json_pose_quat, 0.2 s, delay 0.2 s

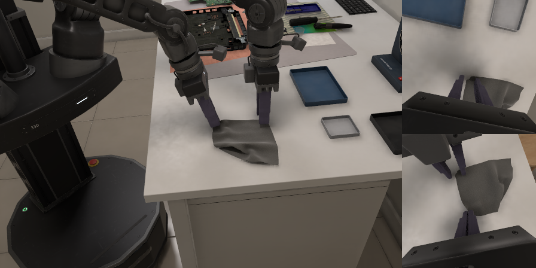R 505 223 771, 23 17 -96, 68 -73 3, 2. L 588 313 770, 3 -3 -100, 68 -73 5, 28. Camera 965 -271 1303, -55 53 -65, 74 67 -8
{"right": {"position": [0.505, 0.223, 0.771], "rotation": [0.039, -0.919, -0.365, -0.142], "gripper": 0.002}, "left": {"position": [0.588, 0.313, 0.770], "rotation": [0.022, 0.931, 0.365, 0.009], "gripper": 0.028}}

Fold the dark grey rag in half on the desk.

{"right": {"gripper": 0.005}, "left": {"position": [0.587, 0.313, 0.760]}}
